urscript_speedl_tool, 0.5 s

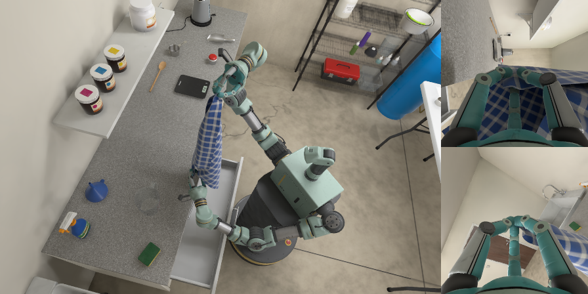R 65 692 622, -58 0 -82, 0 100 0, 0, tips 0 -6 147, 6 2 146, -8 5 147. L -8 1265 583, -28 -7 96, -47 -86 -19, 7, tips 0 13 147, 11 -6 147, -7 -4 148. Camera 2348, 9 86 50, 99 -10 0

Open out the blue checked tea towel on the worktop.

speedl(in_tool([0.000, 0.000, 0.000, 0.00, 0.00, 0.00]), a=5) # right
rq_move(183) # right
set_thumb([0.000, 0.000, 0.000]) # right
set_index([0.000, 0.000, 0.000]) # right
set_middle([0.000, 0.000, 0.000]) # right
speedl(in_tool([0.000, 0.000, 0.000, 0.00, 0.00, 0.00]), a=5) # left
rq_move(255) # left
set_thumb([0.000, -0.021, -0.010]) # left
set_index([-0.024, 0.014, -0.014]) # left
set_middle([0.024, 0.014, -0.015]) # left
